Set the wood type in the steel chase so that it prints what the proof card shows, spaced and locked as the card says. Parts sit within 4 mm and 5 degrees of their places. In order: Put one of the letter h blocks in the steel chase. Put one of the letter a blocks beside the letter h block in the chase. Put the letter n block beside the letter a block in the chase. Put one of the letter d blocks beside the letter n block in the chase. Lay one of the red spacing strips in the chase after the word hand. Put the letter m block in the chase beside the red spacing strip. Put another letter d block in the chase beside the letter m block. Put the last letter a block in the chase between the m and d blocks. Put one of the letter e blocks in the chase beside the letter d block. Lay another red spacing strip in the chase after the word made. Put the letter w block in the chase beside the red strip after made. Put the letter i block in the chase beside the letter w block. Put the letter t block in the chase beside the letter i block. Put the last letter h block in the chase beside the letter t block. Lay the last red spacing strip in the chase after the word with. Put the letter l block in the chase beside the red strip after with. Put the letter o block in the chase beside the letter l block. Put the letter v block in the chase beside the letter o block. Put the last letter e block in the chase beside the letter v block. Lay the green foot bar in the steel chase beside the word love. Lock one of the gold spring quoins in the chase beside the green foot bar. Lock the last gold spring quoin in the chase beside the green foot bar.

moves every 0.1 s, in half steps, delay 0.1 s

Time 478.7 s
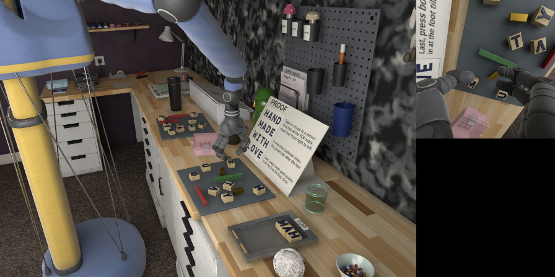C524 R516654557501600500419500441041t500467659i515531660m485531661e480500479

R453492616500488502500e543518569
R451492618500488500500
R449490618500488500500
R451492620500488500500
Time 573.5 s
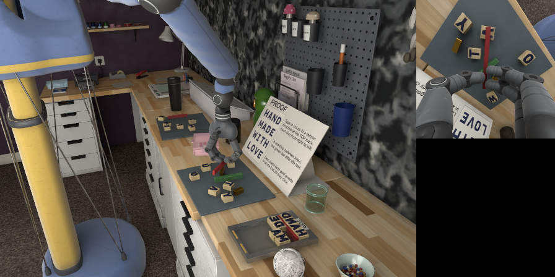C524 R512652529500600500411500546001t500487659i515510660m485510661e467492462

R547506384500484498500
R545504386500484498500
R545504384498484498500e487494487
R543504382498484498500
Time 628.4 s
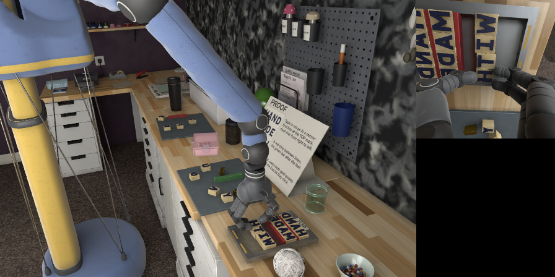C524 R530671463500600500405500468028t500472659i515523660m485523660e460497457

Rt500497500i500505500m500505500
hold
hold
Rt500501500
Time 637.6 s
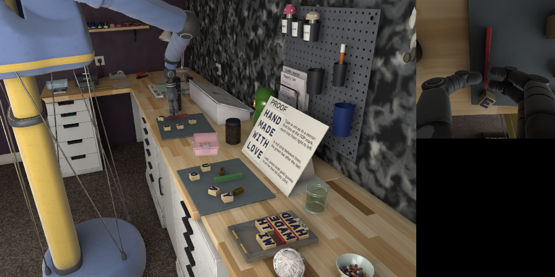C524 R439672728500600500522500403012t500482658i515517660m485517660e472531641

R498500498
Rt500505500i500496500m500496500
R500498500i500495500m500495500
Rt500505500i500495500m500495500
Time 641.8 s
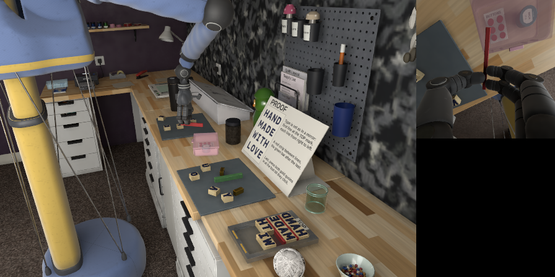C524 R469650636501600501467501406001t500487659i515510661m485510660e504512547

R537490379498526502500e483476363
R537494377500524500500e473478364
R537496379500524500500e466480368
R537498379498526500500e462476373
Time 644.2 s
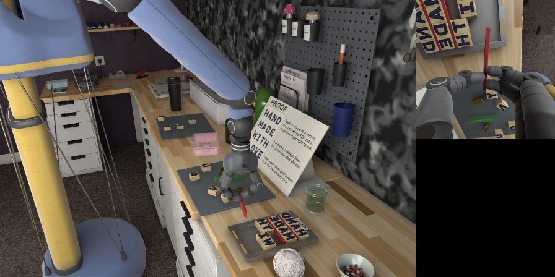C524 R522657473500600501400500494001t500487659i515510661m485510660e450491448

R531520407498522498500e521514518
R523526432498518498500e528520524
R509528461498514498500
R501524486498508498500
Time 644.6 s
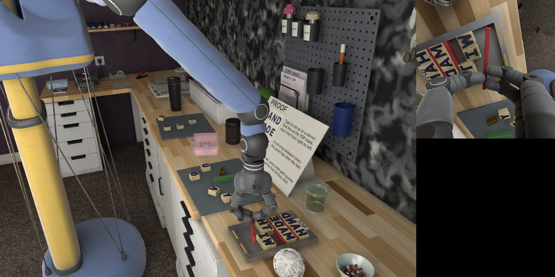C524 R528663457500600500400500509001t500487659i515510661m485510660e454493451

R496514498498504498500
R496504502
hold
Rt500510493m500494497
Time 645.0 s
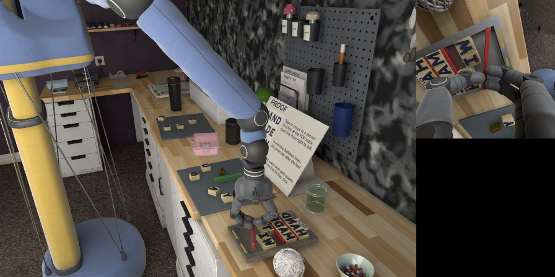C524 R528666456500600500401500511001t500487659i515510661m485510660e455494452

hold
hold
hold
hold
R498494504
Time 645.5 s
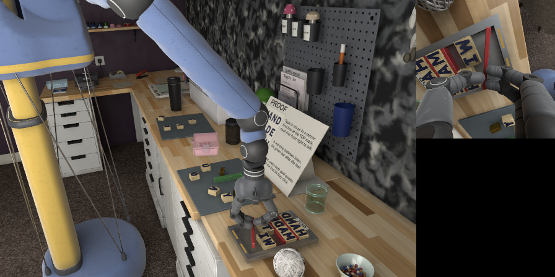C524 R528666456500600500401500511001t500487659i515510661m485510661e455495452

hold
hold
hold
R496512502
R494526504
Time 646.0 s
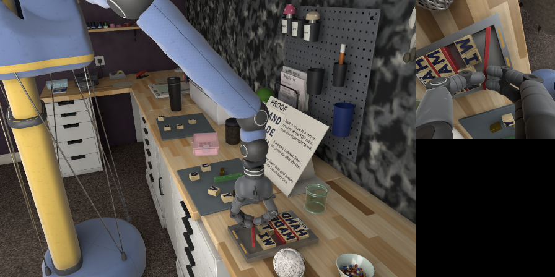C524 R528666457500600500401500511001t500487659i515510661m485510661e456495453

R494524502500498500500
R496514500500492500500
R496504502500476500500
R494498502500462498500
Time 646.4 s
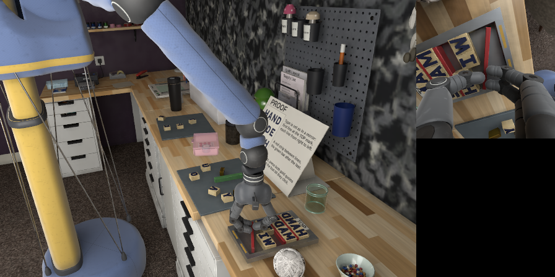C524 R527671457500600500400500505001t500487659i515510661m485510661e458497455

R494496502500458498500
R494496500500460500500
R498498502500468500500
R498498502500478500500t500508495i500495497m500495498
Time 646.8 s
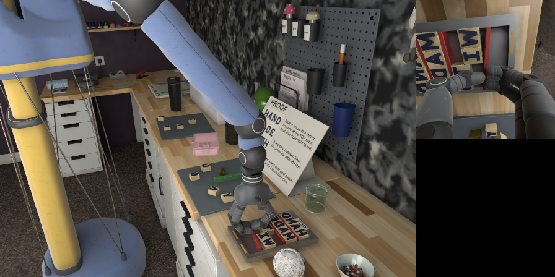C524 R527671457500600500403500475001t500487659i515510661m485510661e458497455

R496498502500488500500t500503498i500498499m500498499
Rt500499500i500501500m500501500
R494498500t500497500i500502500m500502500
Rt500496500i500504500m500504500
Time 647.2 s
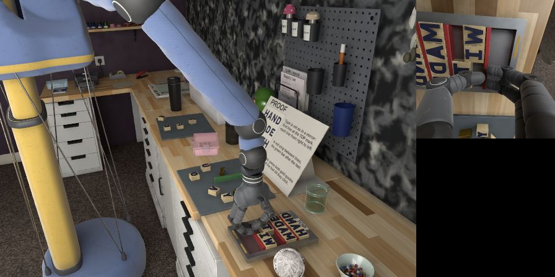C524 R527672457500600500405500468001t500487659i515511661m485511661e458497455

Rt500496500i500505500m500505500
Rt500497500
R498496500500500498500t500497500i500503500
R498492500505500488500
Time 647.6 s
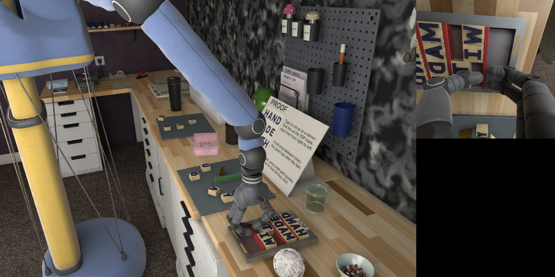C524 R527672457500600500405500468009t500483658i515515661m485515661e458497455

R502484498508500475500t500495501i500504500m500504500
R517468491510500469500t500488500i500511499m500512499
R535460485511500467500t500482502i500519501m500519501
R532478467510500473500t500483508i500522511m500522511
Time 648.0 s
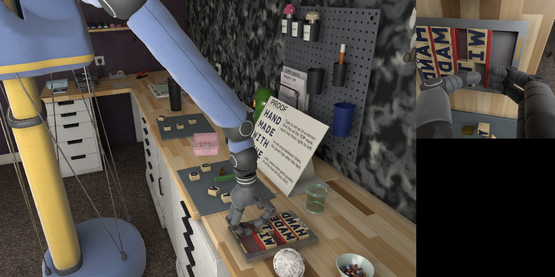C524 R529669457515599504407516468019t500477659i515520661m485520661e450493448

R521500454507500481500t500485511m500516511
R513508461505500490500i500509508m500510508
R506508477t500496504
R507502491t500496503m500501501
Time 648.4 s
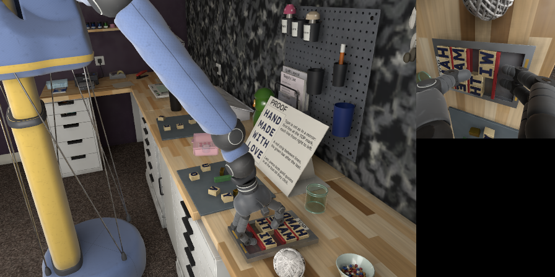C524 R535668448528595510410530469063t500457670i515542672m485542671e447494446

R510498499500500498500t500499501
R516494505
R521496508t500502498
R523496508t500501499
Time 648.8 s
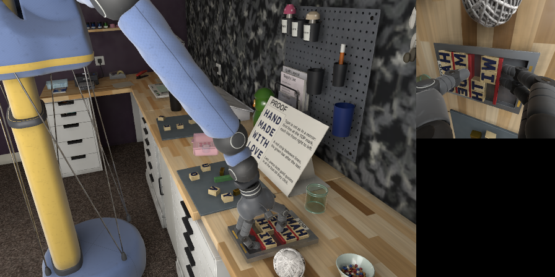C524 R539669448529595510410531469065t500455671i515543672m485543672e449495448

R521498508
R515496507e524510520
R508496505
hold
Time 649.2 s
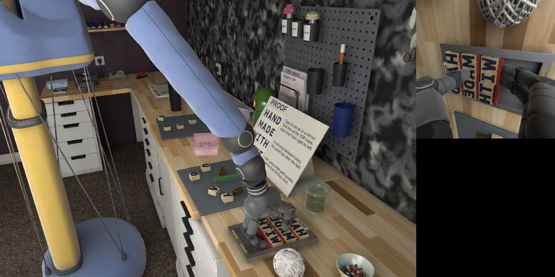C524 R543669449529595510410531469064t500456671i515543672m485543672e452496450

hold
hold
R494494498
R488490497
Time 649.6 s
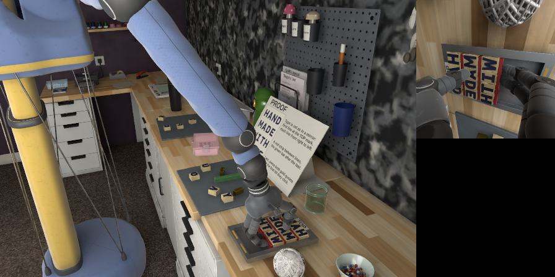C524 R543669450529595510410531469064t500456671i515543672m485543672e452496450

R490478499
R494462504
R490448525
R482444552t500502498i500496494m500495494
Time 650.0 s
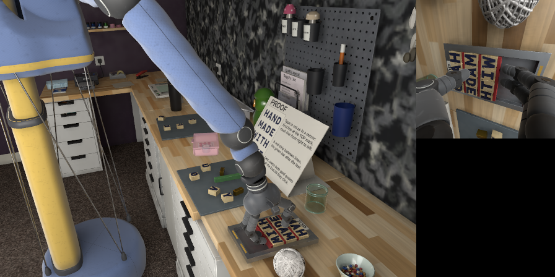C524 R542665450529595510410531469064t500456671i515543672m485543672e449493447

R474456584500508500500t500509492i500488488m500488488
R469468611500516502500t500511492i500499500m500499500
R465480623498528504500t500504498i500500502m500500502
R466484625498536506500t500498499i500498496m500498496
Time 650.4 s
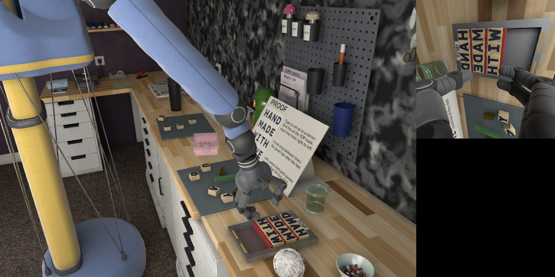C524 R536655470529595507407530477048t500465663i515537667m485537667e443488443

R466484625500540506500t500500496i500497493m500497493
R463484623500542504500t500500495i500498493m500498493
R463486623500540504500t500501496i500498498m500498498e551514536
R464486625500540506500i500497499m500497499e562518547
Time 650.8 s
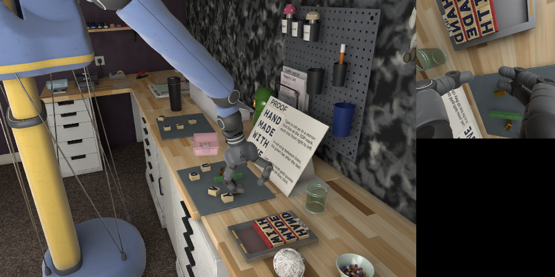C524 R529652497527596498404527507046t500465660i515534661m485534661e450490448

R468484625500542506500t500501499e568518555
R463488623500542506500t500502500
R465486623500540506500t500501501i500498499m500497499
R465486621502540506500t500504499i500495498m500495498
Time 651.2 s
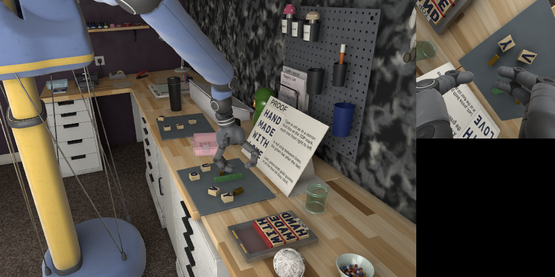C524 R521649524522597491410524537042t500466659i515531660m485531660e464494460

R465486623502540506500t500501500i500500499m500500499e572526581
R464488625500542506500t500501500i500501501m500502501e577526590
R467488623500542504500m500503501e572530595
R465490623502542504500e566528595
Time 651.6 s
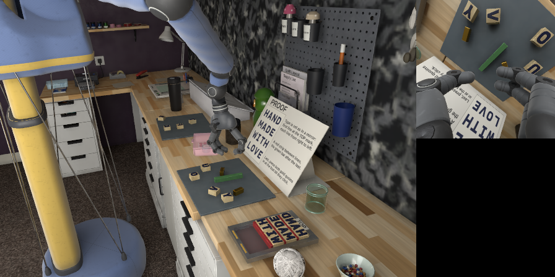C524 R515647547517598488423521561039t500468659i515530659m485530659e476498473

R463492621502540506500e560528596
R463492623502540506500e556530602
R461496623502542504500e550530602
R463500623504542502500e542532601
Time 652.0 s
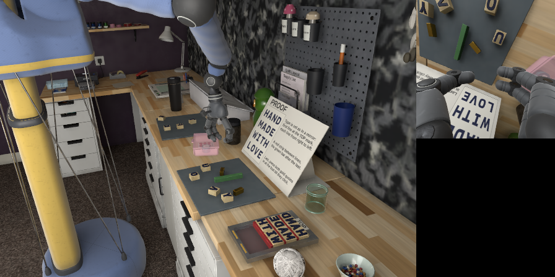C524 R507646574510598486445517582040t500468659i515531660m485531660e489505495

R463504621504540502500e536534600
R463508619504540502500e530536600
R463508619504542502500
R463508621504542502500e520532599
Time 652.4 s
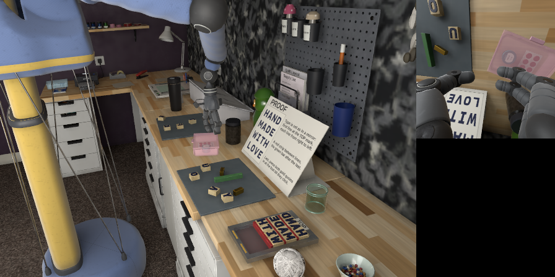C524 R499648604504599486478514596040t500468659i515531660m485531660e499514523

R463510619504540502500e522512607
R463508621506540500500e518508605
R463508621506540500500
R463510619506540500500
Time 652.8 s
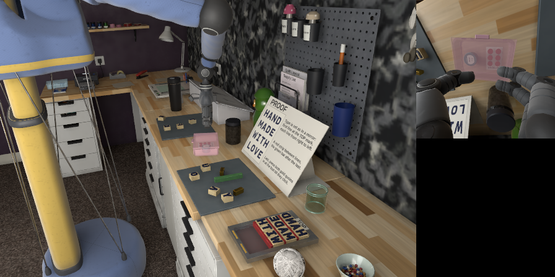C524 R492650628499599489505511599040t500468659i515531660m485531660e503516542

R461510615506540498500
R461508617506540498500e491536593
R461510619504540498500e494510607
R461508621504542498500e493502611
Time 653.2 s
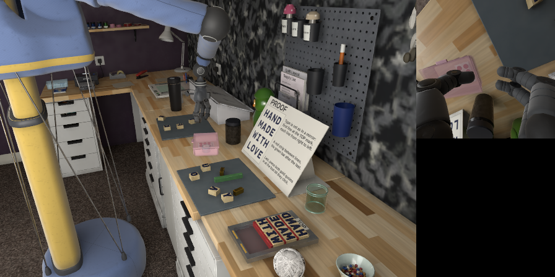C524 R483653657497600493539508592040t500468659i515531660m485531660e501525570

R461508623506542496500e482518602
R461510619506540496500e473534592
R461508617506540496500e469532593
R463510615506540496500
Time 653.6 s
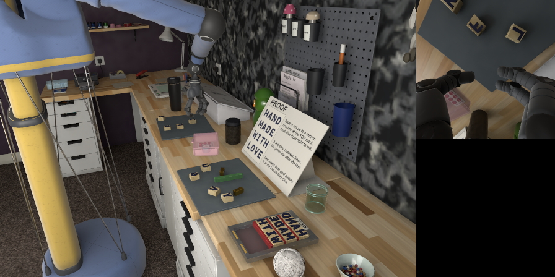C524 R475656685497600496566504575040t500468659i515531660m485531660e496530593

R469520597504536496500
R477532570504530496500
R489532539504520498500
R495528512502512498500
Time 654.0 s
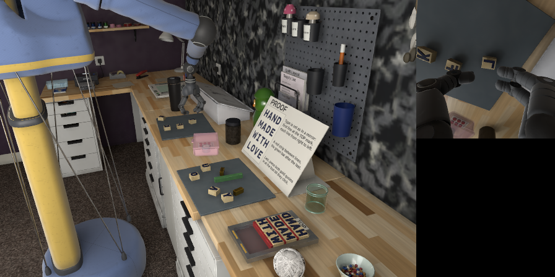C524 R470660703499600498582502557040t500468659i515531660m485531660e490536605

R498516500502506498500
R498506498
hold
R498500500
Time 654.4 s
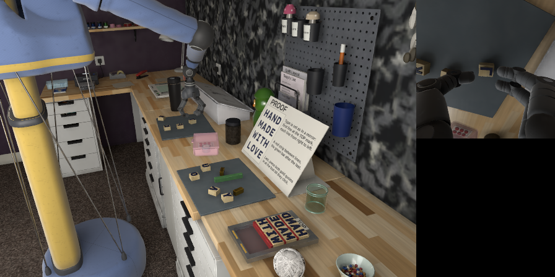C524 R469665704499600499586501552040t500468659i515531660m485531660e488539606

hold
hold
hold
hold
R498498498
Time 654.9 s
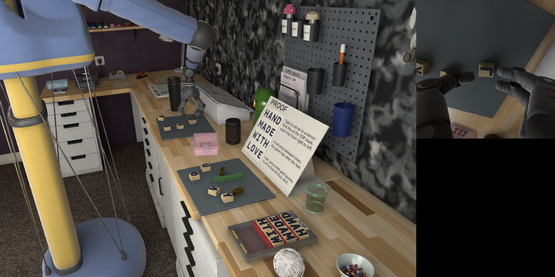C524 R470665704500600500585501552040t500468659i515531660m485531660e488539606

hold
hold
R496498500
hold
hold
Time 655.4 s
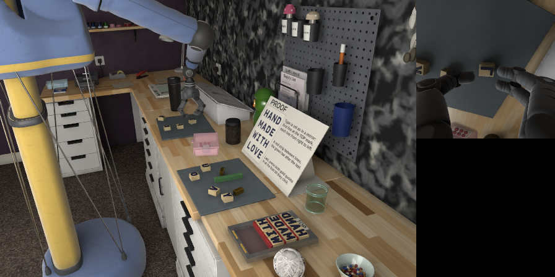C524 R469665704500600500585501552040t500468659i515531660m485531660e488539605

R500512502500502500500
R500524502500504500500e493508509
R498526502e491510509
R498518502
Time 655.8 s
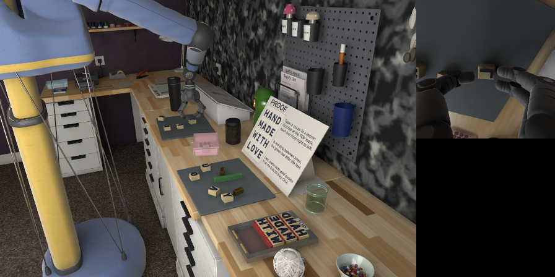C524 R470670704499600499586501551040t500468659i515531660m485531660e486541607

R498512500
R498504500
R498500500
hold
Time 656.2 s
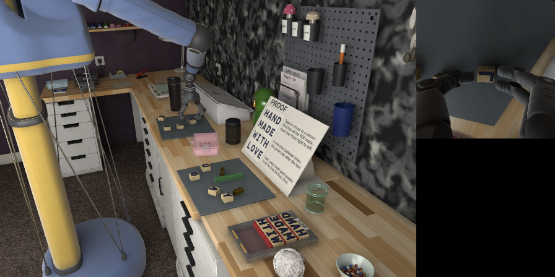C524 R470672704499600500586501550040t500468659i515531660m485531660e486542607

Rt500510500i500491500m500492500
Rt500512500i500488500m500488500
Rt500504500i500496500m500496500
Rt500500498i500499498m500500499
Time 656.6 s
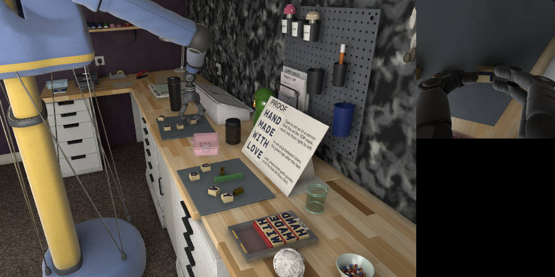C524 R470671704500600500586501550028t500474660i515525661m485525661e486542607

Rt500502497m500500498
Rt500503498i500499499m500499499
Ri500498500
Rt500503499i500497500m500498500
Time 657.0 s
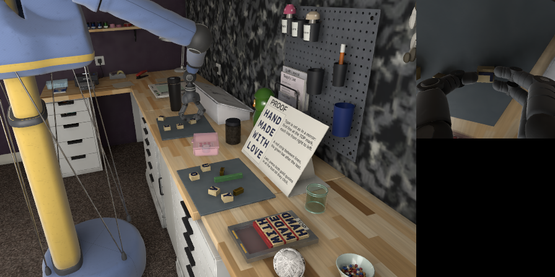C524 R470672704499600500586501550028t500474658i515525660m485525659e486542607

Rt500504498m500497499
Rt500505498i500496499
Rm500496499
Rt500506498i500495499
Ri500495498m500495498
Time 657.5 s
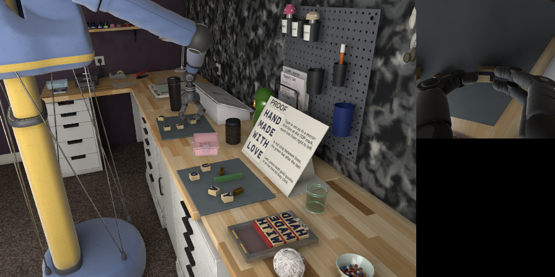C524 R470672704500600500586501550028t500474658i515525660m485525660e486542607

Rt500507497i500494498
R498496500
R498486500t500508496i500493498m500494498
R498470500
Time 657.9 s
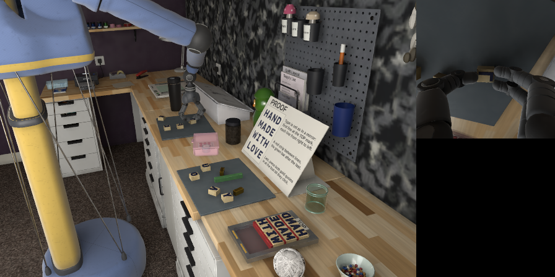C524 R470671704499600500586501550028t500474659i515525660m485525660e486542606

R501454488
R505442463
R511442431500496500500e539466435
R518454400500490500500e543464406
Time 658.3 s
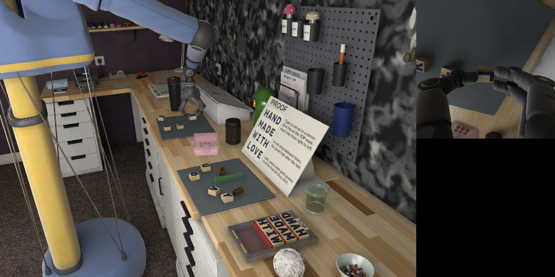C524 R471662700500600500586500550028t500474659i515525661m485525660e490538601

R525464380498478500500e540466391
R524474376498466502500e531468387
R523480378498460502500e525468388
R525480378498458502500e521464386
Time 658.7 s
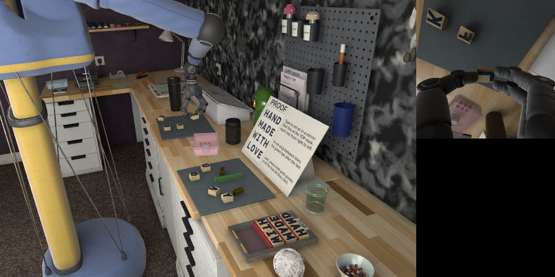C524 R476654673500600500574499567028t500474659i515525661m485525660e500528571

R527482378498458502500e517460384
R528484375498460500500e509462383
R528486373498460500500e503462379
R526486374498460502500e495466378
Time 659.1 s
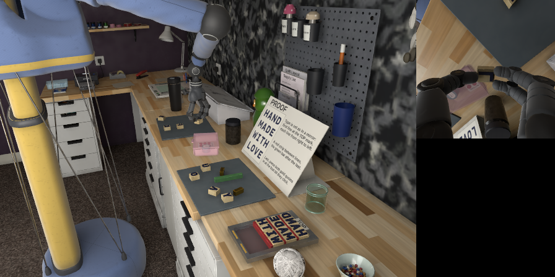C524 R483650645501600500550500587028t500474659i515525661m485525660e502519545

R528486375498460502500e489464379
R526492374498458500500e483464381
R526494374500458500500t500509496i500492497m500493498e475464382
R526492376500460500500e469464384
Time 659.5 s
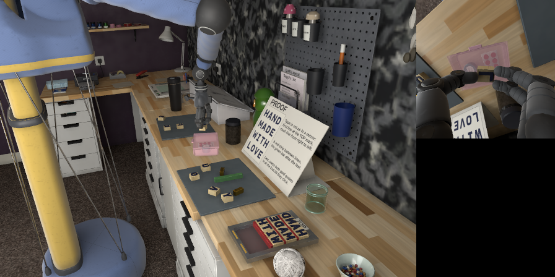C524 R489649616500600500519500598028t500474659i515525661m485525660e498511518

R529490377498460500500e465464390
R524494376498460500500e460466393
R525496378500460500500e454468395
R524498376498458500500e450470400
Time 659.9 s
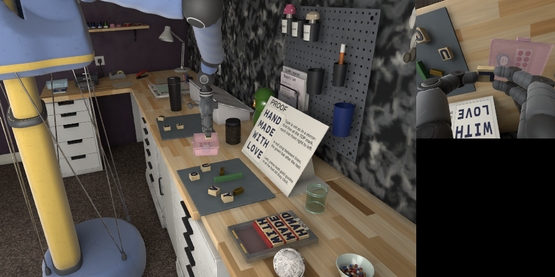C524 R495648592500600500492500600027t500474659i515525661m485525660e492505500

R524498376498458500500e446472404
R524500374500460500500e443472410
R524500372500460500500e439476414
R524500376500460500500e442476424
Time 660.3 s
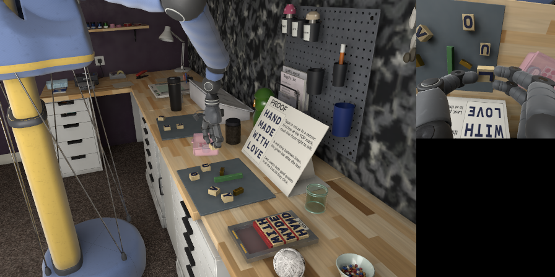C524 R501648564500600500461500592027t500474659i515525661m485525660e480498478

R524504376498458498500e442480430
R527500378500458498500e443478436
R522500376500458500500
R524502376500460500500
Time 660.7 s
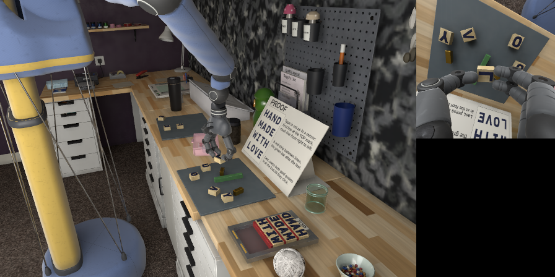C524 R506649536500600500434500575027t500474659i515525661m485525660e467493462

R524506374498460498500
R526504374498458498500
R528502373500458498500
R527500378500460498500
